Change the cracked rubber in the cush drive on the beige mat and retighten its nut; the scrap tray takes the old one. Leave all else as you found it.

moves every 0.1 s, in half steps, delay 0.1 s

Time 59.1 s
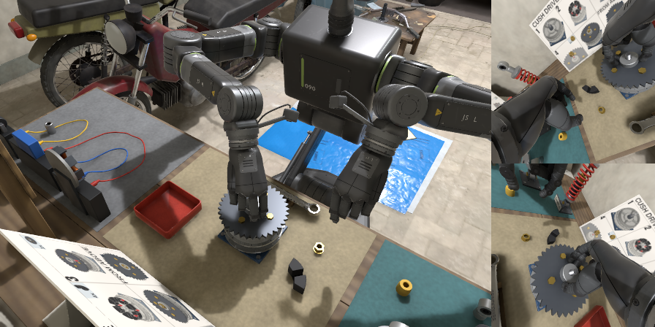C545 R506650372500600500514500401039t515513624i524568626m507567626r490540566l479539560e461609463 L548639361499600501560500580021t515478625i515428625m506457574r490460566l478461559e641604380

Ri499491499
Rt500503500i500496499m500499499
Rt501515498i499492497m499492498r500500498l500500499
Rt502528495i498486495m499486496r500500497l500500497
Rt503536490i497481493m499483493l501500497
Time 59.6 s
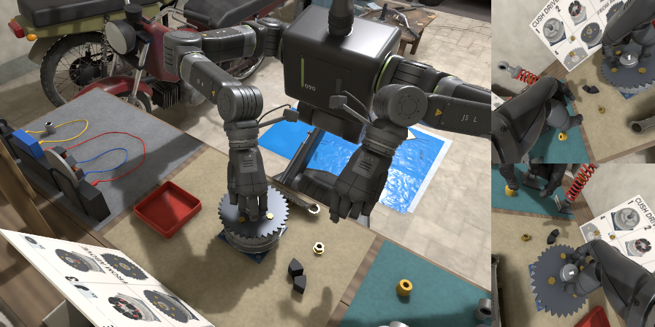C545 R506650372500600500514500401035t515515624i524564626m506566625r490540565l479539559e461609463 L548639361499600501560500580021t515478625i515428625m506457574r490460566l478461559e641604380

Rr500500497l501501497
Rt503535490i497480493m500482493r500500497l501501497
Rr500500497
R500498504r500500497l500500498
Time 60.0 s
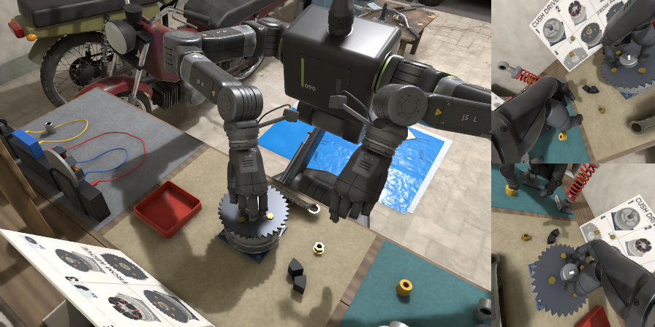C545 R506650372500600500514500401033t515517624i525564626m507565625r490540561l479540555e461609463 L548639361499600501560500580021t515478625i515428625m506457574r490460566l478461559e641604380

R502488503
R503474501m498482492r500501497l500500498
R503460501
R504446502
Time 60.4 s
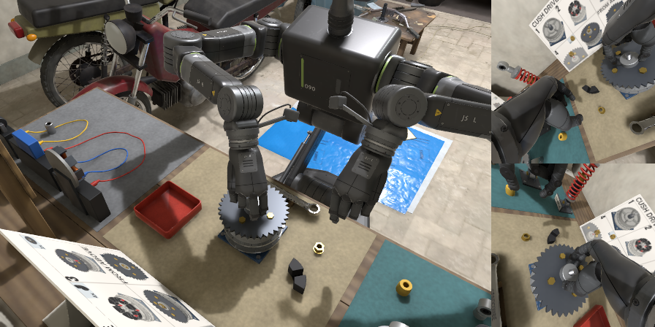C545 R506649372500600501514501401033t515516625i525563626m506565625r491541558l479540553e462608463 L548639361499600501560500580021t515478625i515428625m506457574r490460566l478461559e641605380

R503434505t503536489r499501498l500501499
R500424504e513464499
R498410508e513460502 Le497498499
R493412516r500501499l500501499e508462509
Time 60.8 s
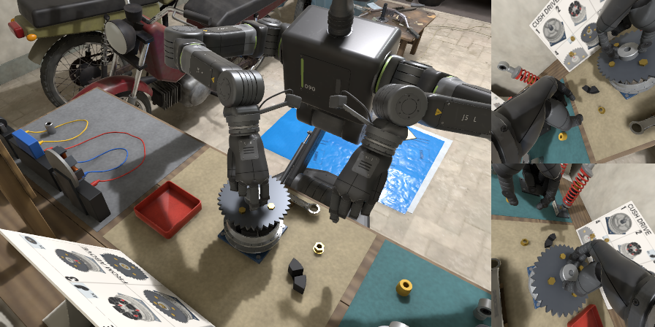C545 R506638372500600500515500401032t515516625i525563626m505565625r490542556l478541552e463602463 L548639361499600501560500580021t515478625i515428625m506457574r490460566l478461559e641605380

R473438549e478476537
R451470583e447492567 L500498504
R437492601e432506585
R433494603e435512590
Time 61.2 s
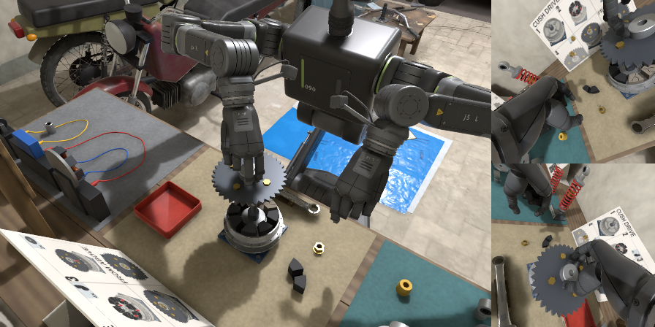C545 R500628382500600500515500401032t515516624i526563626m505565625r490543556l478542551e455599475 L548639361499600501560500580021t515478625i515428625m506457574r490460566l478461559e641604381

R433492603e441512596
R434494604e447514599
R435492606e454518602
R439494604e460520605
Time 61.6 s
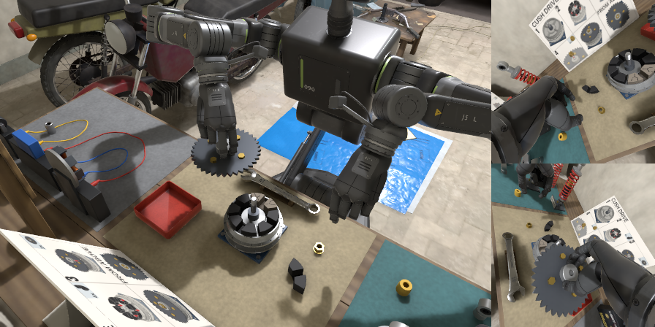C545 R487629402500600500514500401032t515516624i526563626m505565625r490543556l478542551e444602494 L548639361499600501560500580021t515478625i515428625m506457574r490460566l478461559e641604381

R440508603e468526606
R445530596e473538600
R456558575e480546587
R467582554e485550572
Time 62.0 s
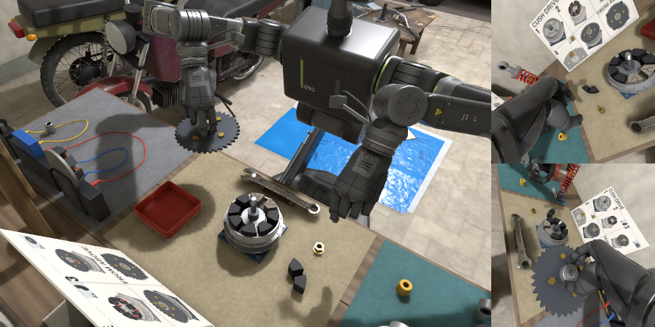C545 R476633421500600499514499401032t515516624i526563626m505565625r490543556l478542551e439609514 L548639361499600501560500580021t515478625i515428625m506457574r490460566l478461559e641604381

R478590537e491546552
R482584525e495540538
R489578516e498534527
R494576510e498530515
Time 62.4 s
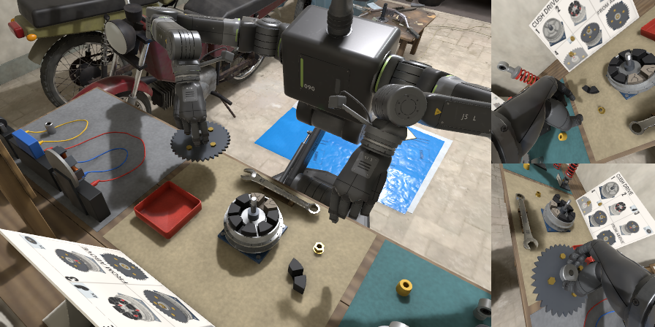C545 R471651427500600500515500401032t515516624i526563626m505565625r490543556l478542551e438618523 L547639361499600501560500580021t515478625i515428625m506457574r490460566l478461559e641604381

R500556504e499522505
R502542503e498516501
R503524501e500510500
R504518502t505536489i495480492m500482491e499506498
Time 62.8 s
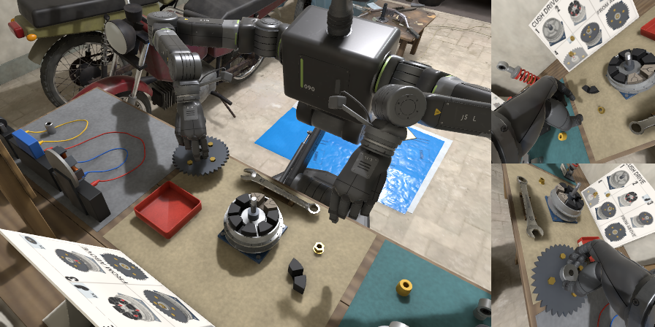C545 R471663428500600500514500401032t515516624i526563626m505565625r490543556l478542551e437622524 L547639361499600501560500580021t515478625i515428625m506457574r490460566l478461559e641604381

Re499502498
R503498501
hold
R501494502
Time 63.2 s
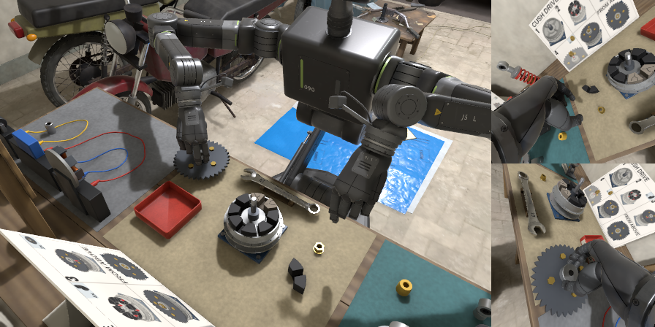C545 R471666428500600500515500401032t516516625i525563626m506564625r490543556l478542551e437622524 L548639361499600501560500580021t515478625i515428625m506457574r490460566l478461559e641604381

hold
R501500502t501519497i497490497m500491497 L492498507501496502500t500499500i500501500
R501502502t500499500i500499500m500499500 L477498516503490505500
R501504502i500501500m500501500 L456498528504482511500
Rt500499500i500502500m500502500 L439502539508476516500
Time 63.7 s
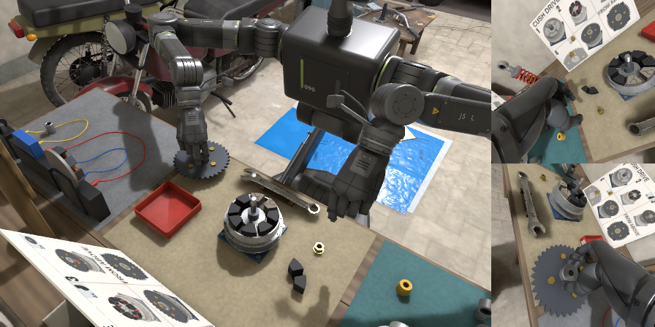C545 R471666428500600500515500401035t516514625i525564626m506565626r490543556l478542551e437622524 L545639363497600502556500583020t515477625i515429626m506457574r490460566l478461559e638603379

Rt500499500i500502500m500502500 L429502545510472520500
Rt500498500i500503500m500502500 L427500549510470520500e432478487
Rt500496499i500513499m500510499r500500503l500499503 L425498550510468520500e427474490
Rt499495499i499518499m500513500r500499503 L425500547508468521500e423478492
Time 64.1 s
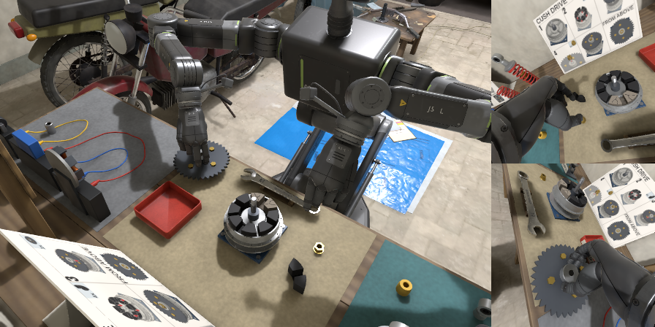C545 R471666428500600500515500401040t516512625i525566626m506568625r490543556l478542551e437622524 L530639371484598506540501592020t515477625i515429626m506457574r490460566l478461559e625599377

Rt499498500i500519499r500498507l501498506 L427500546506470522500e418484495
Rt499502500i498514499m501505500r500499504 L427502546506470522500e419486497
Rt500504500i499502500m501504500r500500504l500500503 L432508545504470523500e418492500
Rt500504500i500495501r500500502l500500502 L437516542504470523500e418498503
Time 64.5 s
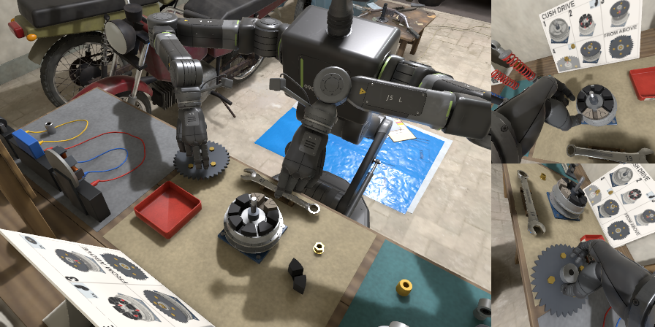C545 R471666428500600500514500401058t515510624i523587624m506579625r490541562l479539557e437622524 L515640380469595506520500598020t515477625i515429626m506457574r490460566l478461559e609596376

Rr500500502 L456534531502472520500e436510499
Rt500506500i500498500m500498500r500499502l501499502 L480548517503478517500e463520496
Rt500511499i499496500m500494500r500500499l500500499 L500556507502486511500
Rt501515498i499493500m500492499r500500497l501500497 L507550500
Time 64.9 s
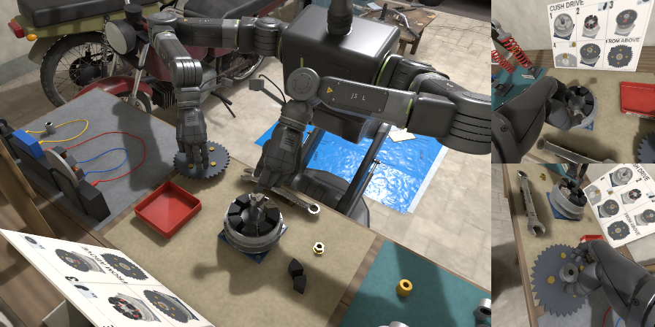C545 R471666428500600500515500401052t515514624i524583625m506580625r490540565l479539559e437622524 L506647385457590501503500600020t515477625i515429626m506457574r490460566l478461559e600599376

Rt501511499i500495500m500495499 L504530500499498503500
Rt501509499m500498500r500500497l501501498 L504514500
Rt500506500i500498500m500501501r500500497l500500498
Rt500504500i500499500m500502501l500500498
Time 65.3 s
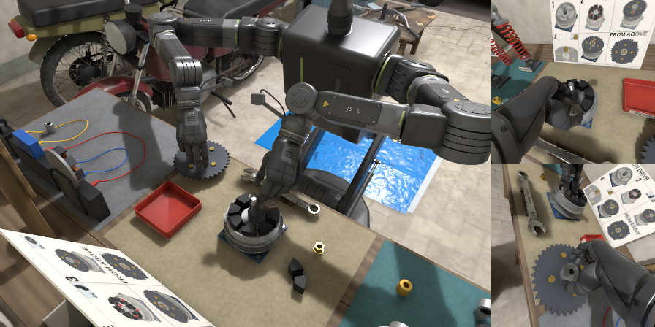C545 R471666428500600500514500401045t515517624i524579625m506574624r490541561l479540555e437622525 L507653385455589500501500600020t515477625i515429626m506457574r490460566l478461559e600602375

Rt500503500i500501500r500501498l500501499 L502498499
Rt500502500m500502500r500501500l500501500 L502500499
Rt500501500r500500502l500500502 L502508499
Ri500502500r500500503 L504516500
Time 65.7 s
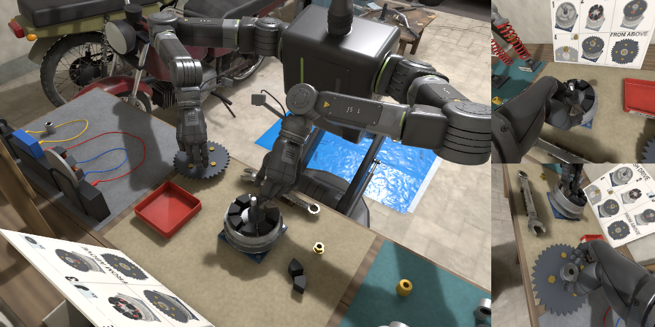C545 R471666428500600500514500401046t515516624i523579625m506576625r490541559l479541554e437622524 L507653385455589500501500600020t515477625i515429626m506457574r490460566l478461559e600602375

Rt500501500m500501500r500499503l500499502 L504520500
Rl500499502 L503520498
Rt500501500r500500502 L503512498
hold
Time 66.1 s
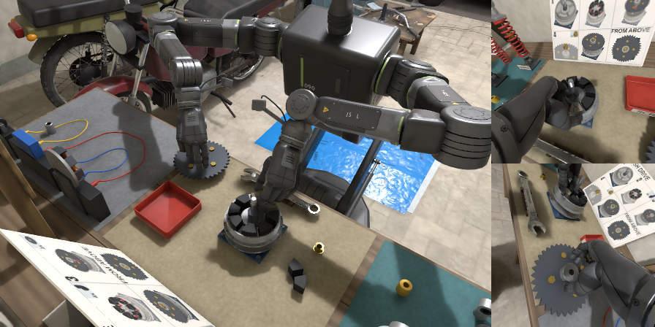C545 R471666428500600500514500401048t515515624i523580625m507577625r490540563l479539557e437622524 L507657384455589501501500600019t515477625i515430625m506457574r490460566l478461559e600605374

Rl500500501
Rr500500501
Li500498500
hold
Rt500501500
L503498498
Li499497500
hold
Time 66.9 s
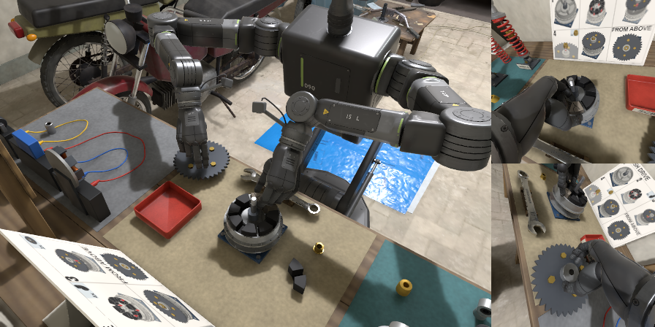C545 R471666428500600500514500401048t515515624i523580625m507577625r490541565l479539558e437622524 L508657384455589500501500600019t515477625i515431625m506457574r490460566l478461559e600605374

hold
hold
Lt500494500i500503501
Li500507501
Lt500495500i500505500
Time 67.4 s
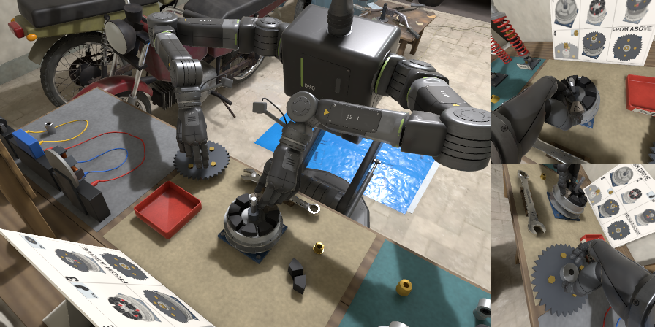C545 R471666428500600500514500401048t515515624i523580625m507577625r490541565l479539558e437622524 L508657384455589500501500600014t515473625i515432626m506456574r490460566l478461559e600605374

Li500504500
Lt501494498i501506498m500500499r500500499
Lt501489497i502511497m500500497r500500497l501499498
Lt501486496i502515495
Lm500500497r500500497l501499497
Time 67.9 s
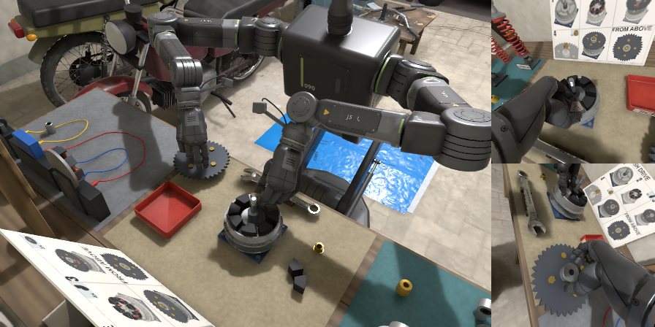C545 R471666428500600500514500401048t515515624i523580625m507577625r490541565l479539558e437622524 L508658384455589501501500600011t515471624i516435625m506456572r490460565l479461558e600605374

Lt501486496m500500497r500500497
Lm500500497r500500497l500500498
Lm500500497r500500497l500500498
hold
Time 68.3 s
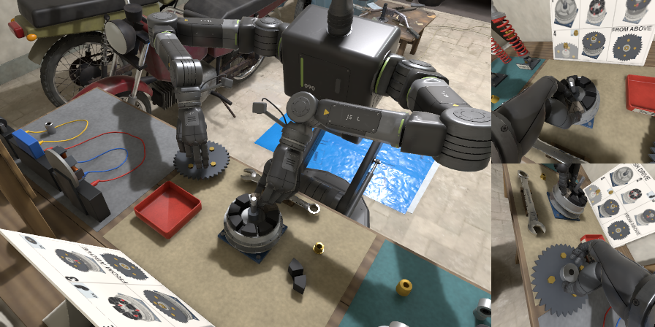C545 R471666428500600500514500401048t515515624i523580625m507577625r490541565l479539558e437622524 L508658384455589501501500600010t515471624i515436625m506456568r490460561l479460555e600605374

L502488499t502486496m500500497r500499497l500499498
L502470499
L502450499500500500500m500500497r500499498l500499498e507470508
L503438501500504500500
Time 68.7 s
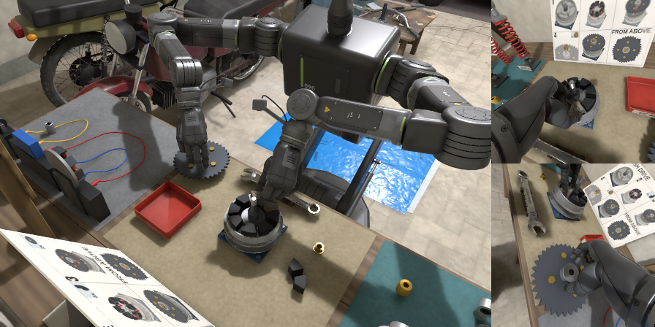C545 R471666428500600500514500401049t515515624i523580625m507577625r490541565l479539558e437622524 L508653384455590501501500600010t515471624i515436625m506456565r490459558l478459552e601602375

L498424501500512500500m500499498r500499498l500499498
Rl500500501 L488408500501522497500
L459412501499528498500
L421448508499532498500r500498499e453484512
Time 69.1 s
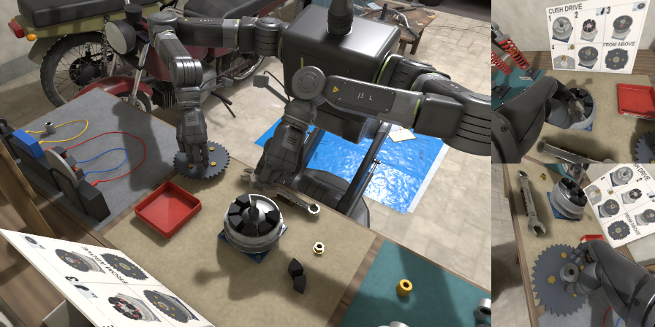C545 R471666428500600500514500401049t515515624i523581625m507577625r490541565l478539559e437622524 L505637384457590506513500599011t516471624i515436625m506455563r490458556l478458551e603596377

L389486513500532500500e421498512
L378510515500532500500
L378518515500530500500
L379520516500530500500
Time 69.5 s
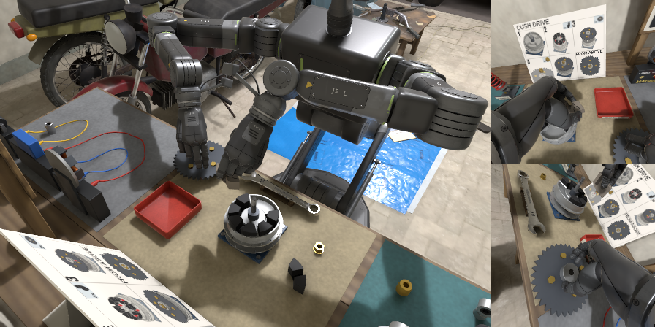C545 R471666428500600500515500401049t515514624i523581625m507577625r490541565l478539559e437622524 L482637387460590515534499594011t516471624i515436625m506455563r490457555l478458550e587598379

L379518516500530500500e401526529
L380520518498530501500e402528535
L393534515498530501500e411538534
L412562513498534501500e429556526
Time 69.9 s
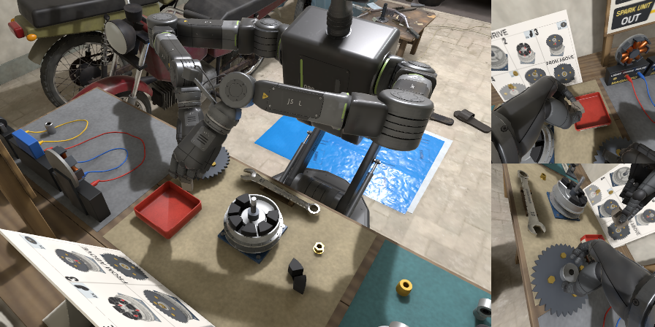C545 R471666428500600500515500401049t515515624i523581625m507577625r490541565l478539559e437622524 L459642391465591523553499585011t516471624i515436625m506455563r490457556l478458550e568603385

L442586509498534501500e454566513
L473604505498530501500e478570499
L494598501498524501500
L502582499500518500500
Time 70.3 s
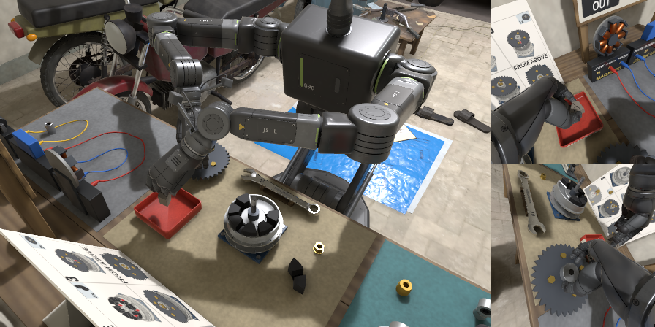C545 R471666428500600500515500401049t515515624i523581625m507577625r490541565l478539559e437622524 L452660392471591529569499572011t516471624i515436625m506455563r490457556l478458550e562615386

L502558499500512500500
L503544501
L505530501
L505514501
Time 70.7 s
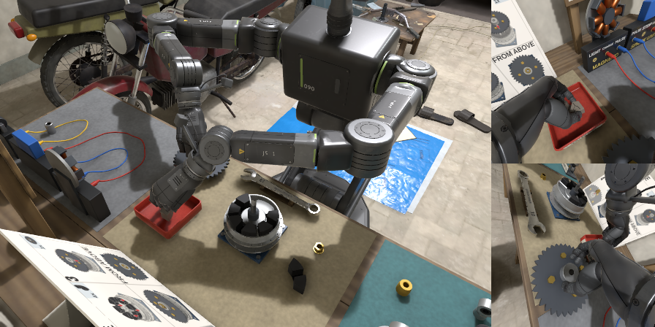C545 R471666428500600500515500401049t515515624i523581625m507577625r490541565l478539559e437622524 L452670392473591530573499569011t516471624i515436625m506455563r490457556l478458550e563622386

hold
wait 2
Lt499486496
Lt500493498i501507498
Lt501500500i500501500
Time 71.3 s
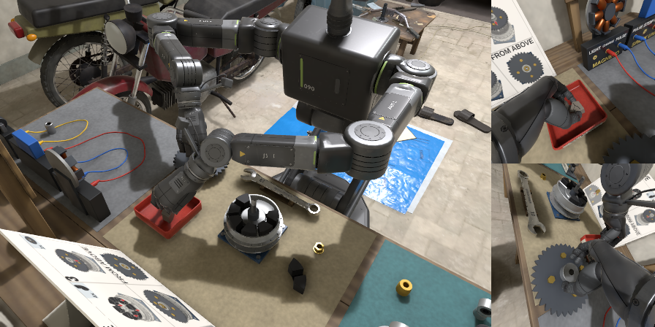C545 R471666428500600500515500401049t515515624i523581625m507577625r490541565l478539559e437622524 L452670392473591530573499569011t515471624i515436625m506455563r490457556l478458550e563622385

Lt501501500i500499500
Lt500501500i500498500
Lt500502500i500498500
Lt500503500i500498500
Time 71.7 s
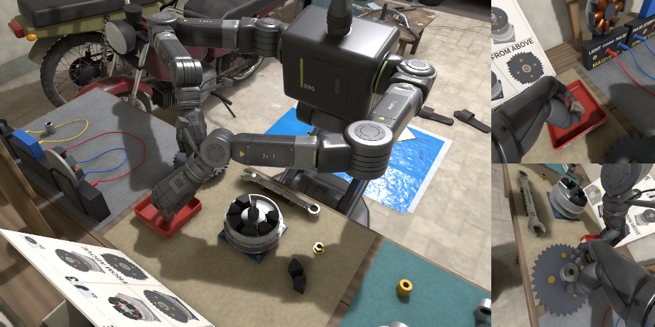C545 R471666428500600500515500401049t515515624i523581625m507577625r490541565l478539559e437622524 L452670392473591530573499569014t516473624i515433625m506455563r490457556l478458550e563622385

Lt500504500i500496500m500501504r500502504l500501503
Lm500502507
Lm500502507r500502507l501502506
Lm500500506r500500504l500501503
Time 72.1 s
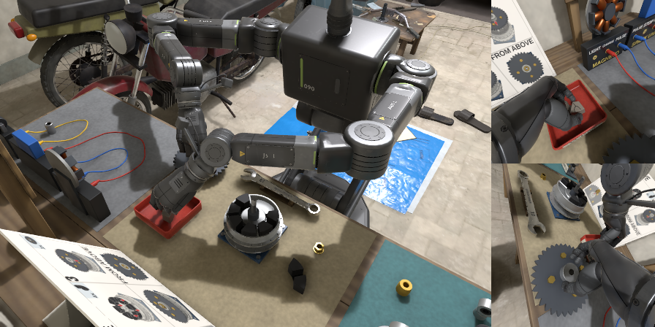C545 R471666428500600500515500401049t515515624i523581625m507577625r490541565l478539559e437622524 L452670392473591530573499569019t516477624i515429625m506457568r490459559l478459553e563622385

Lt499501500m500499504r500500504l501502503
Lm500500502l501501503
L502488499m500500502r500500502
L502468499r500500502
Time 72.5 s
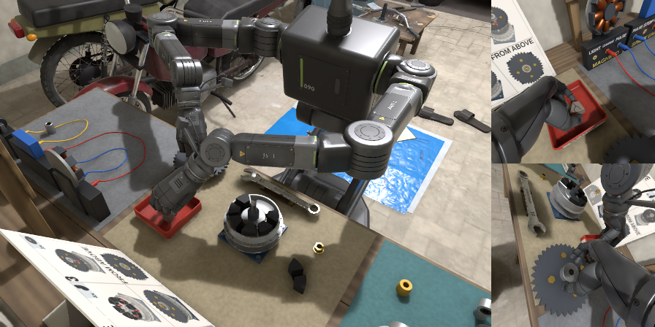C545 R471666428500600500515500401049t515515624i523581625m507577625r490541565l478539559e437622524 L452670392473591530573499569020t515477624i515429625m506457573r490459564l479461558e563622385

L502442499m500499501l500500501e499470503
L503422501r500501501e500458504
L504408500e500454507
L505394497501498502500e501452509
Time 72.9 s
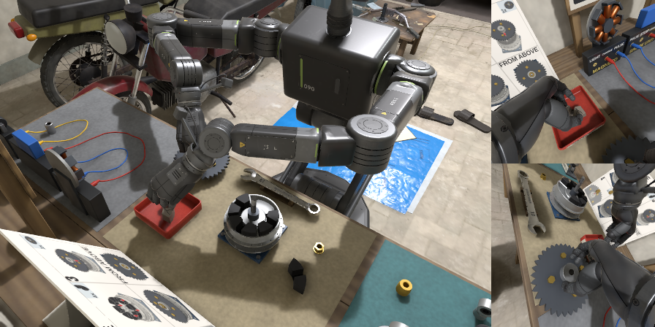C545 R471666428500600500515500401049t515515624i523581625m507577625r490541565l478539559e437622524 L452659392473591530573499569020t515478624i515429625m506457574r490459566l479461559e563615386

L517392490e511452503
L539404479501498502500e529458490
L565430464e555470472
L587462450e579488460
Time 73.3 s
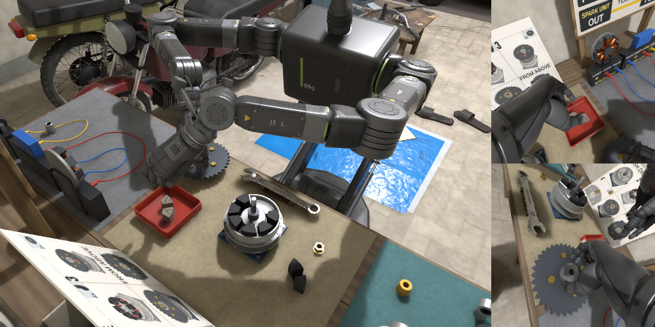C545 R471666428500600500515500401049t515515624i523581625m507577625r490541565l478539559e437622524 L456640389471591530572499570020t515478624i515429625m506456574r490460566l479461559e569606384

L603488443e596502454
L610494442501498502500e604508456
L612502442e606514462
L605502442e599516471
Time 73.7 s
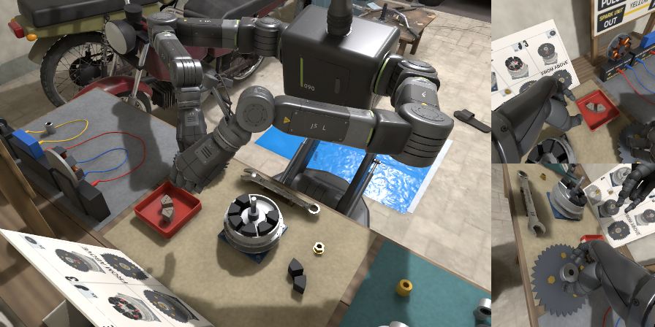C545 R471666428500600500514500401049t515514624i523581625m506577625r490541565l478539559e437622524 L476637378470591530571500571020t515478624i515429625m506456574r490460566l479461559e589607375

L601498442e595514480
L601502442502500499500e590518486
L600496441e591516492
L601498439503498501500e589518496
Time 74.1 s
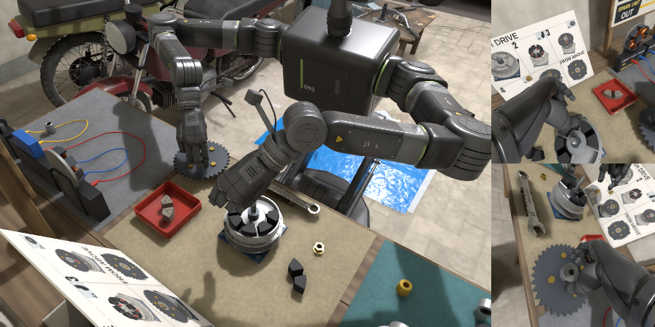C545 R471666428500600500515500401049t515514624i523581625m507577625r490541565l478539559e437622524 L495637367470590530571500571020t515478624i515429625m506456574r490460566l479461559e607610372

L603502438e586520500
L603498438e585518505
L598504442500500500500e578520509
L593514445500498500500e572522511
